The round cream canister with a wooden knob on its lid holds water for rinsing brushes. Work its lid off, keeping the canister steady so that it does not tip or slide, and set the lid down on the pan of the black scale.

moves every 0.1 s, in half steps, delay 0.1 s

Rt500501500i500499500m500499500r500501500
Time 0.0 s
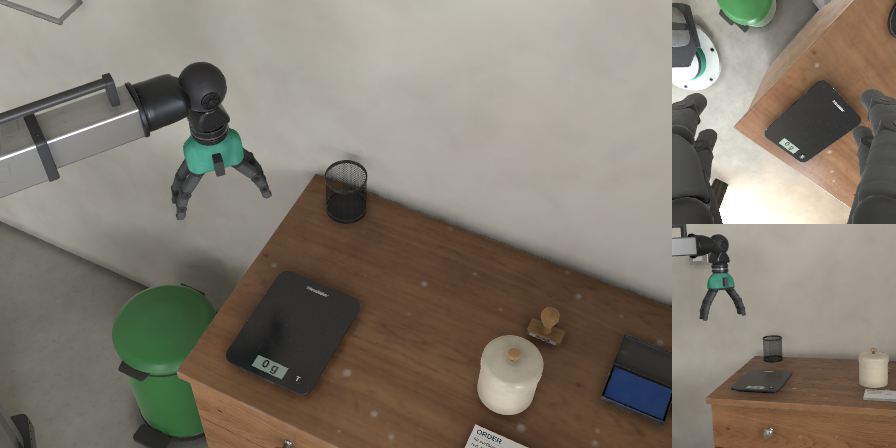C551 R450800507500600500595500530126t518426647i518574647m482574647r482426647e428739495

R509500495502504499500t500509500i500491500m500491500r500509500
R523500490502512496500t500512500i500488500m500488500r500512500
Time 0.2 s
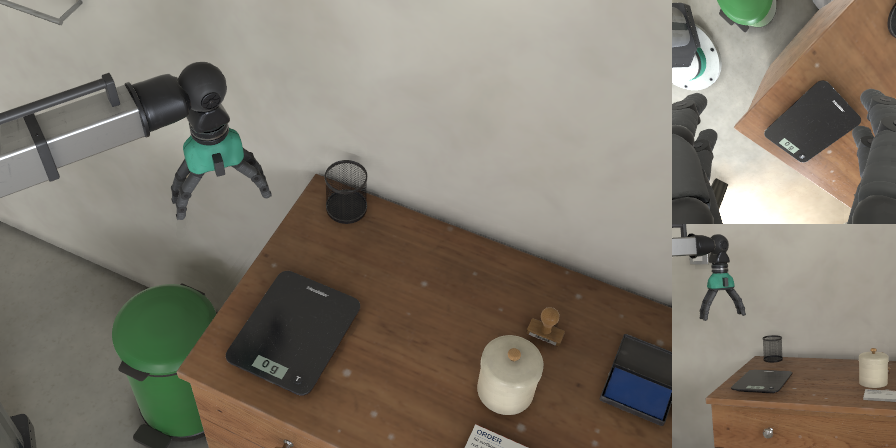C551 R450800507500600500595500530126t518427647i518573647m482573647r482427647e428739495

R539500484505520493500t500511500i500489500m500489500r500511500
R553500478505526490500t500508499i500490499m500490499r500510499
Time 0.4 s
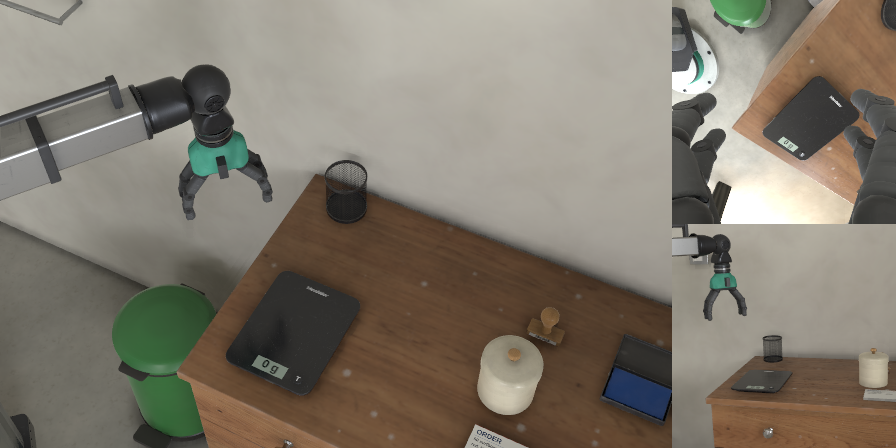C551 R453800506502600501597498524111t518436647i518563647m482563647r482437647e429739494

R562498470506530489500t500506500i500489500m500489500r500511500
R566498469506534489500t500505500i500489500m500489500r500511500
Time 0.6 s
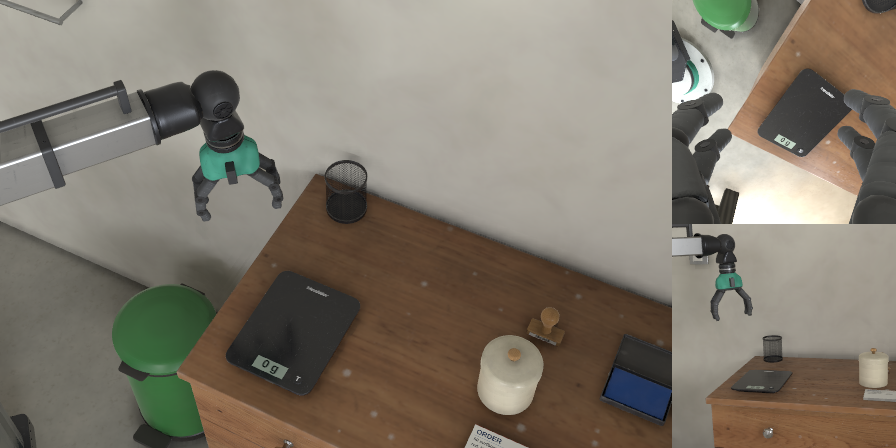C551 R458800504505600502598495517103t518440647i518559647m482559647r482441647e432739492

R567498468508534488500t500506500i500488500m500488500r500512500
R569496467508532488500t500507500i500489500m500489500r500511500
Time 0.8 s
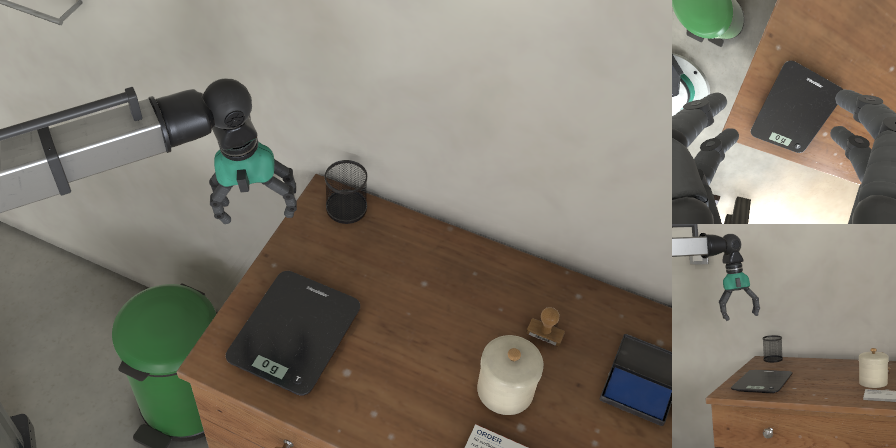C551 R467800500510599505599490500090t518444647i518551647m482551647r482449647e437739488

R569494467508532488500t500508500i500496500m500496500r500504500
R569494467508534488500t500508500i500496500m500496500r500504500
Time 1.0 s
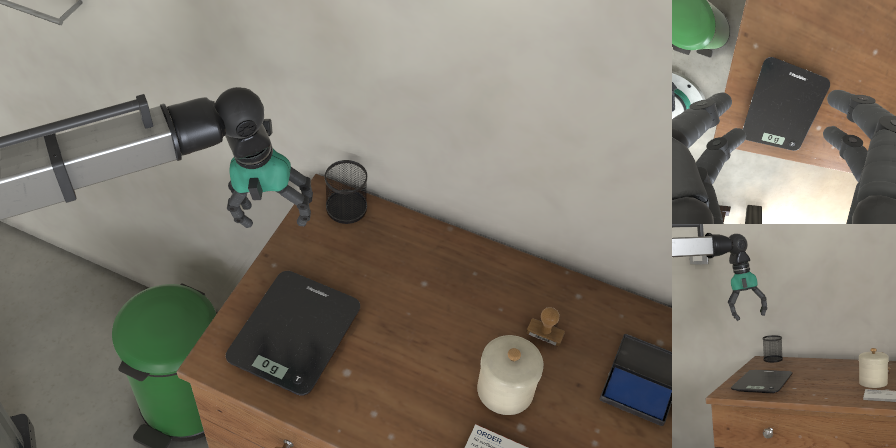C551 R475800496515599506598485488079t518449647i518544647m482544647r482456647e441739484

R568494465509534489500t500509500
R569494464509532489500t500506500i500484498m500484498r500516498
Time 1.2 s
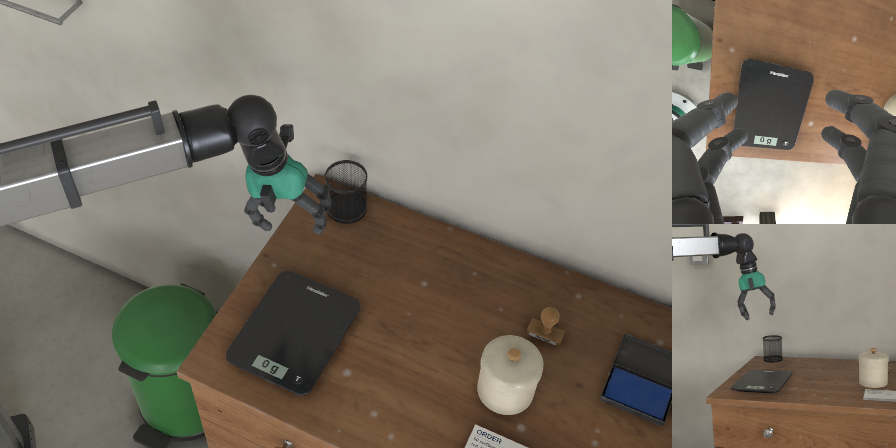C551 R483799492520598507595482474073t518454647i518543647m482543647r482457647e446739481

R569492464511532488500t500499500i500499500m500499500r500501500
R568492462511532488500t500507499i500493499m500493499r500507499
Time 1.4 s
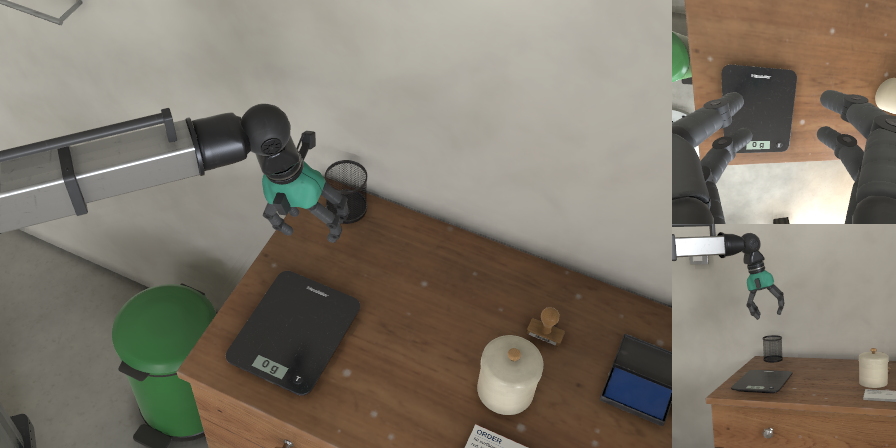C551 R491798488525596508590480462061t518458647i518535646m482535646r482465646e451739477

R568492462511530488500t500501500i500506501m500506501r500494501
R569490461511530488500
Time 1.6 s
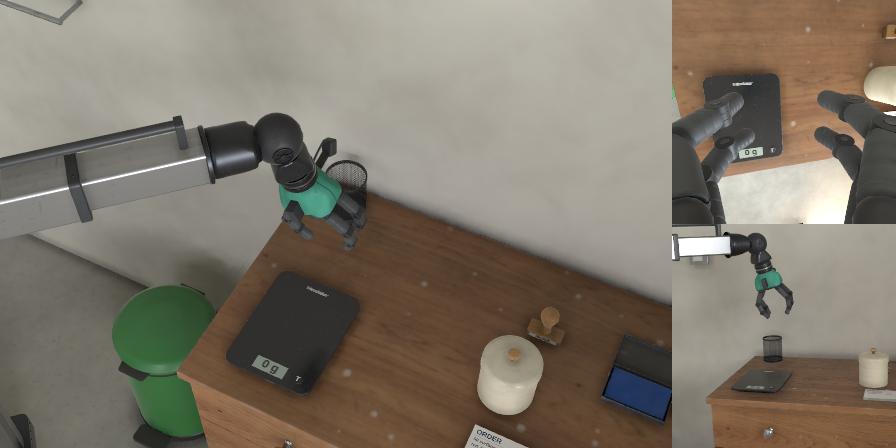C551 R499797484530595509584478451059t518460646i518536646m482536646r482464646e455739473

R569490461511532488500
R568488459512532490500
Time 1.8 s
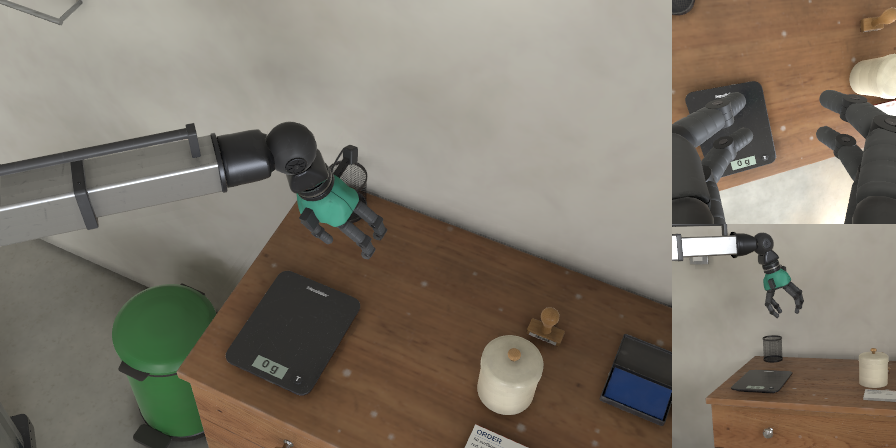C551 R506796480535593509577477440064t518460647i518539647m482539647r482461647e459739469

R568488459514530488500
R567488458514528488500
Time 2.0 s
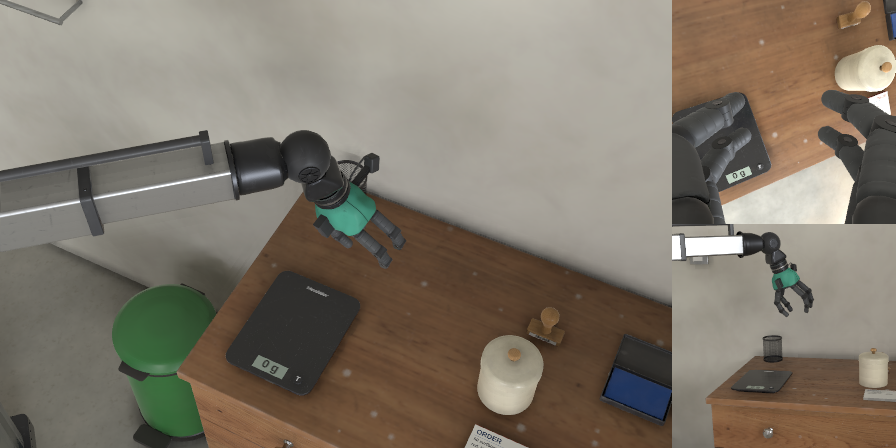C551 R512795477539592509570477432065t518459647i518540647m482540647r482460647e464739465

R567488458514528488500
R567486458514530488500
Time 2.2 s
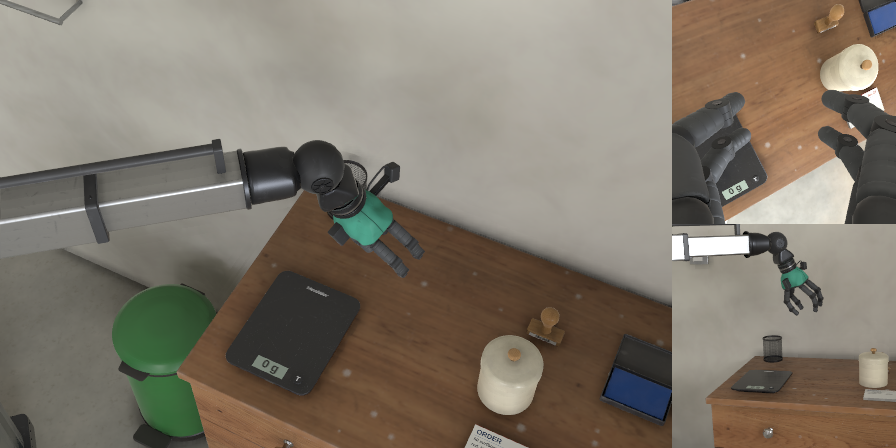C551 R522794471545589510559479422065t518459647i518540647m482540647r482460647e469739461

R565486456514530488500
R565486456514528488500
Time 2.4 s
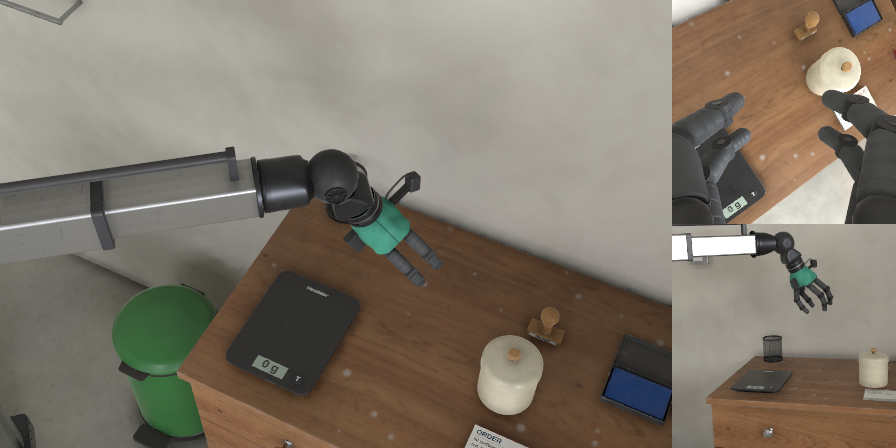C551 R529792466549587509549481415065t518459647i518540647m482540647r482460647e473739458

R567484455515526487500
R567484455515526487500
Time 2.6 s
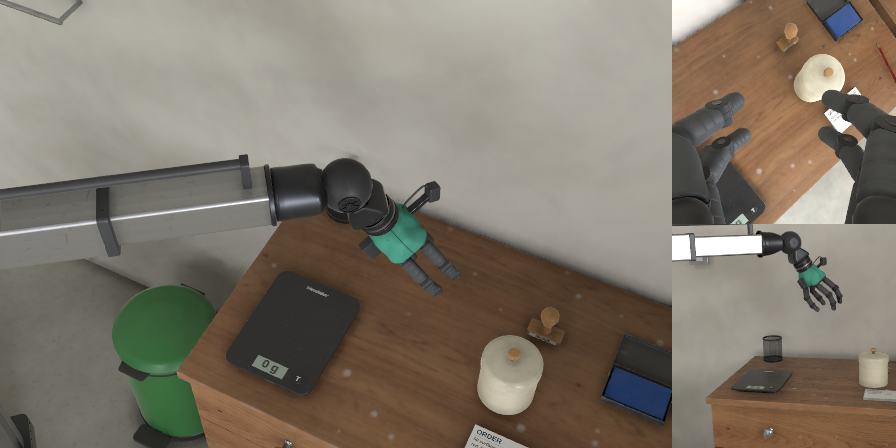C551 R537790462554584508539484409065t518459647i518540647m482540647r482460647e478739454

R565484456516528488500
R564482455516526488500
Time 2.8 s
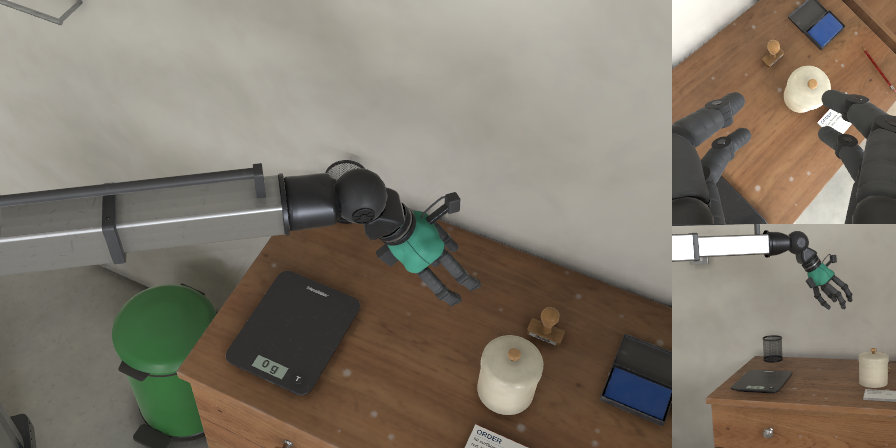C551 R544789457558581508529488405065t518459647i518540647m482540647r482460647e483739450

R558484457515524487500
R551484464512520490500
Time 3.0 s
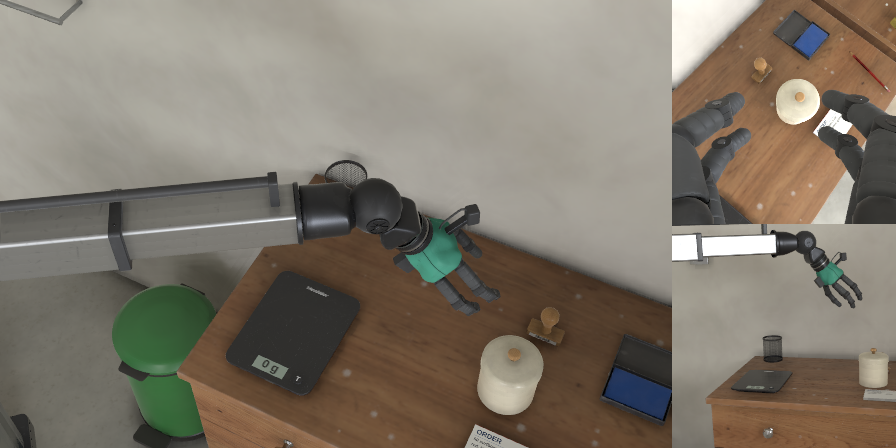C551 R552787452562578507519494402065t518459647i518540647m482540647r482460647e487739446

R537488473509514492500
R525492481508510493500
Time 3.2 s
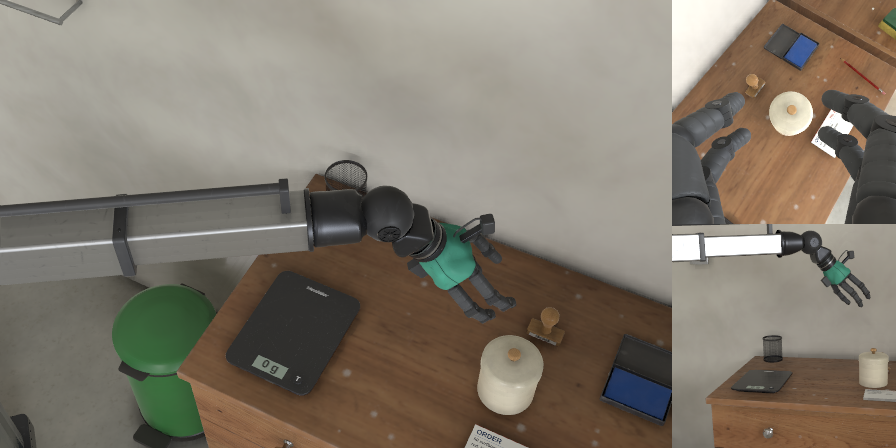C551 R557785448565575506512497401065t518459647i518540647m482540647r482460647e491739443

R515496490505506496500
hold
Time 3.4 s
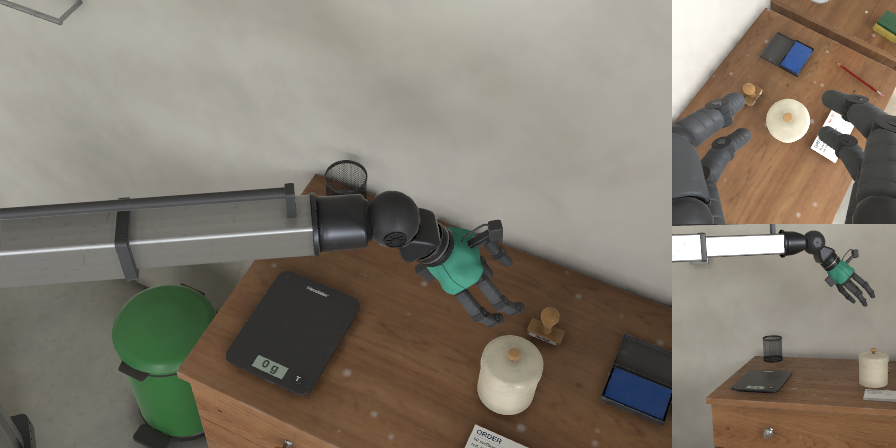C551 R559785446567574506508500400065t518459647i518540647m482540647r482460647e493739441

R502498499
R500498500500500500500
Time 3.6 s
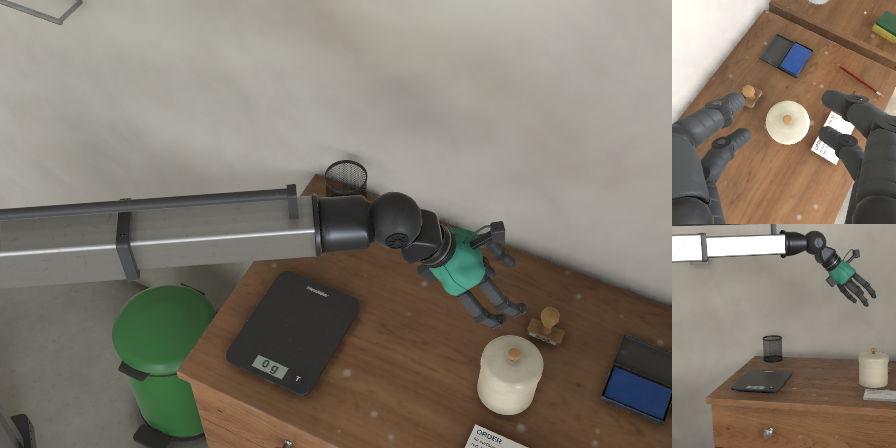C551 R560784446567574505508500400065t518459647i518540647m482540647r482460647e494739441

hold
R498502501
R498512501e500512500
R500526500e500526500
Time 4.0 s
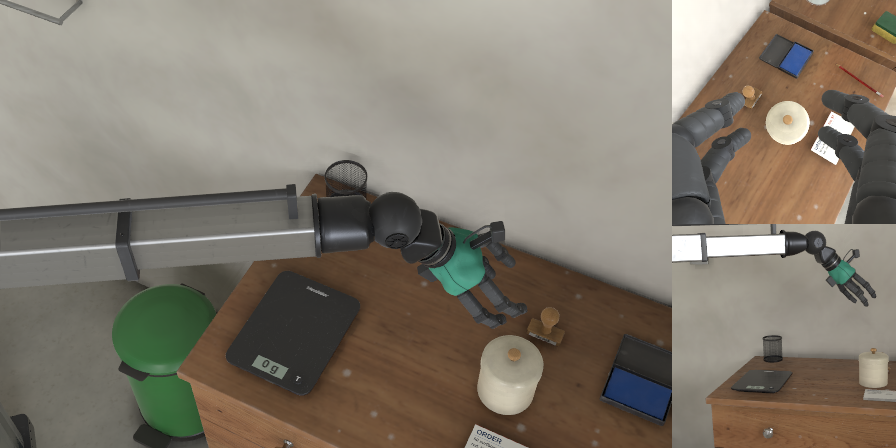C551 R560785446567574505508500400065t518459647i518540647m482540647r482460647e493739441

R502540499e502538499
R500550500e504542499
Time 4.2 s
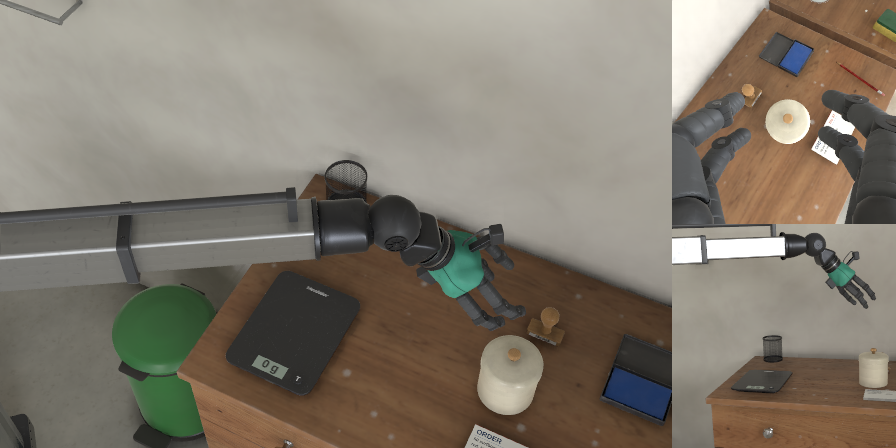C551 R560787446567574505508500400065t518459647i518540647m482540647r482460647e493742441

R500558500e508544501
R500554500e506544500
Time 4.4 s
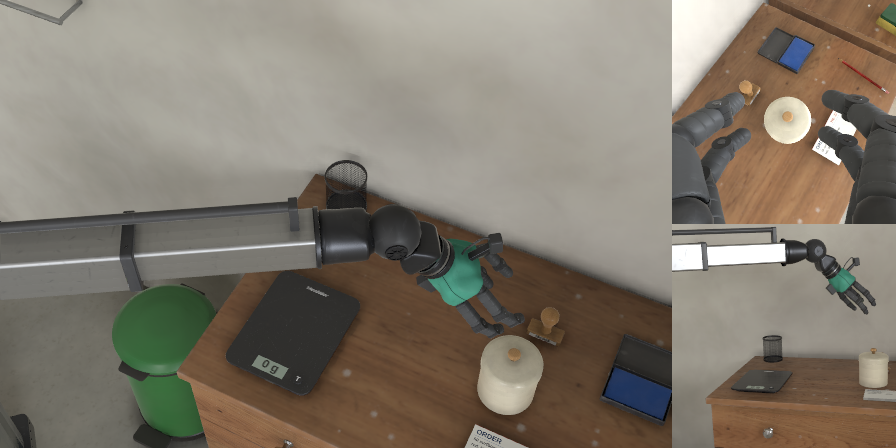C551 R560792446567574505508500400065t518459647i518540647m482540647r482460647e494747441

R500552500e503544500
R500552500e503544500
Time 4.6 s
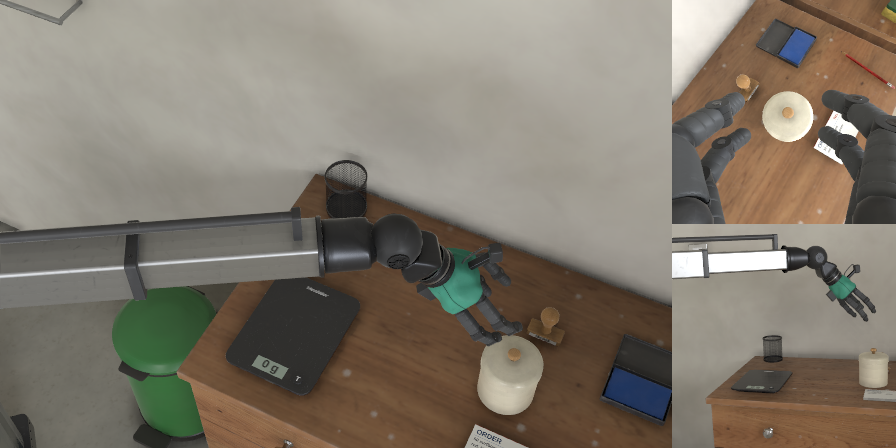C551 R560798446566575505508500400065t518459647i518540647m482540647r482460647e494752441

R500550500e500544500
R500550500e500544500
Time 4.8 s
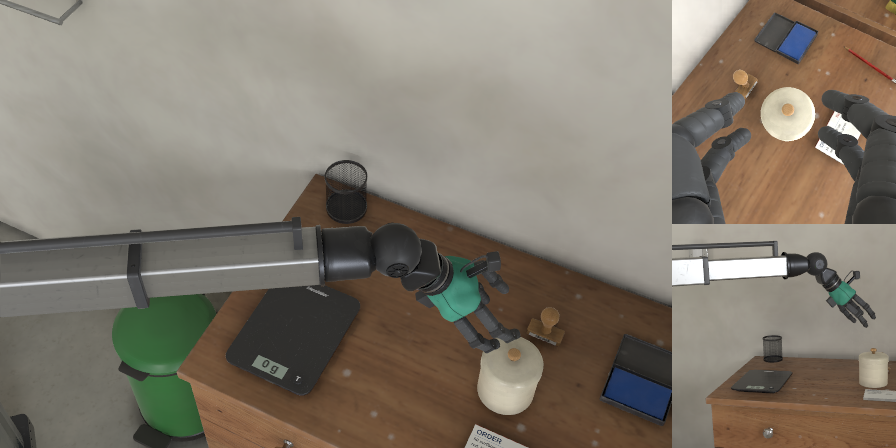C551 R560803446566575505508500400065t518459647i518540647m482540647r482460647e494757441

R500550500e500544500
R500550500e501544502
